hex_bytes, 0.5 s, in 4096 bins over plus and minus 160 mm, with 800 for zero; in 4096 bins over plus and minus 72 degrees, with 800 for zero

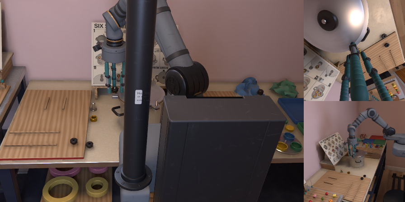R -110 681 1154, 1 100 1, 23 1 -97, 43. Base. Camera 864, 4 54 84, 100 -7 0

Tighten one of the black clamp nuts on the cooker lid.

7F27F87FF80F7FC448AA9800800800
